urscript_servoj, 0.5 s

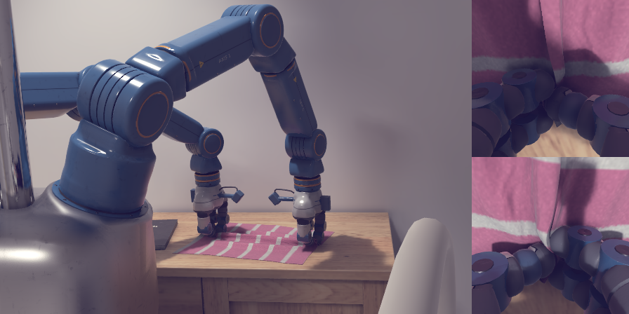R joints 21 58 -18 84 -2 28 -14, 477 -417 17, 4 0 -100, 97 -23 4, 0, tips 0 -8 110, 15 9 113, -15 9 113. L joints -28 96 4 40 -27 55 31, 532 -181 17, 4 -2 -100, -97 23 -4, 0, tips 0 8 110, 15 -7 113, -16 -9 113. Torso joints 252. Camera -969 -538 496, 96 19 -19, 18 -98 -5
servoj([0.3591, 1.0132, -0.3205, 1.4629, -0.0435, 0.4824, -0.2432]) # right
rq_move(255) # right
set_thumb([0.000, -0.008, 0.110]) # right
set_index([0.015, 0.009, 0.113]) # right
set_middle([-0.015, 0.009, 0.113]) # right
servoj([-0.4894, 1.6719, 0.0649, 0.6956, -0.4634, 0.9554, 0.5482]) # left
rq_move(255) # left
set_thumb([0.000, 0.008, 0.110]) # left
set_index([0.015, -0.007, 0.113]) # left
set_middle([-0.016, -0.009, 0.113]) # left
set_torso([0.252])

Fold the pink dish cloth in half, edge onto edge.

servoj([0.3304, 0.9813, -0.3398, 1.4780, -0.0457, 0.5216, -0.2231]) # right
set_thumb([0.000, 0.002, 0.103]) # right
set_index([0.015, 0.000, 0.107]) # right
set_middle([-0.015, 0.000, 0.108]) # right
servoj([-0.4977, 1.6470, 0.0694, 0.6995, -0.4534, 1.0014, 0.5437]) # left
set_thumb([0.000, 0.000, 0.103]) # left
set_index([0.015, 0.001, 0.107]) # left
set_middle([-0.015, 0.000, 0.108]) # left
